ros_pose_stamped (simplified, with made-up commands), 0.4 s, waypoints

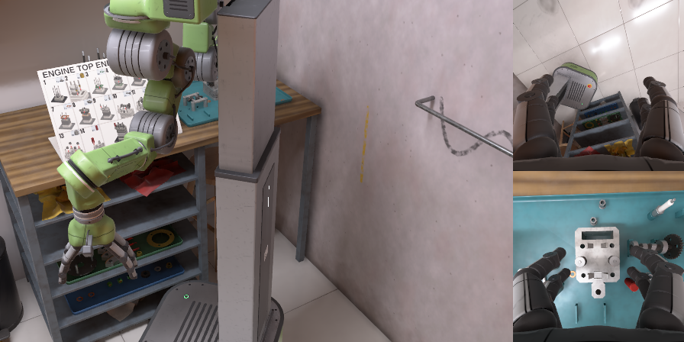R 190 -705 884, 30 -29 -91, -70 -72 0, 94, tips 19 -55 146, 18 55 146, -18 55 147, -18 -55 146. L 95 468 924, 0 0 -100, 93 37 0, 126, tips 18 74 147, 18 -74 147, -18 -74 147, -18 74 147. Base. Camera -445 1278 1782, 20 -82 -54, -97 -25 2
right_pose: {position: {x: 0.1903, y: -0.7049, z: 0.8844}, orientation: {x: 0.905, y: -0.367, z: 0.199, w: 0.079}}
right_gripper: {position: 0.0938}
right_thumb: {thumb_x: 0.0185, thumb_y: -0.0551, thumb_z: 0.1462}
right_index: {index_x: 0.0184, index_y: 0.0547, index_z: 0.1462}
right_middle: {middle_x: -0.0184, middle_y: 0.0546, middle_z: 0.1468}
right_ring: {ring_x: -0.0184, ring_y: -0.0547, ring_z: 0.1465}
left_pose: {position: {x: 0.0954, y: 0.4679, z: 0.9245}, orientation: {x: 0.560, y: 0.828, z: 0.000, w: 0.001}}
left_gripper: {position: 0.1261}
left_thumb: {thumb_x: 0.0184, thumb_y: 0.0740, thumb_z: 0.1466}
left_index: {index_x: 0.0184, index_y: -0.0741, index_z: 0.1465}
left_middle: {middle_x: -0.0184, middle_y: -0.0741, middle_z: 0.1465}
left_ring: {ring_x: -0.0184, ring_y: 0.0741, ring_z: 0.1465}
base: {forward: 0.0000, left: 0.0000, turn_left: 0.000}

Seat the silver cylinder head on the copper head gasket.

right_pose: {position: {x: 0.1930, y: -0.7062, z: 0.8347}, orientation: {x: 0.905, y: -0.366, z: 0.200, w: 0.080}}
right_gripper: {position: 0.0941}
right_thumb: {thumb_x: 0.0185, thumb_y: -0.0553, thumb_z: 0.1461}
right_index: {index_x: 0.0184, index_y: 0.0542, index_z: 0.1461}
right_ring: {ring_x: -0.0184, ring_y: -0.0549, ring_z: 0.1464}
left_pose: {position: {x: 0.0952, y: 0.4680, z: 0.9244}, orientation: {x: 0.560, y: 0.828, z: 0.001, w: 0.002}}
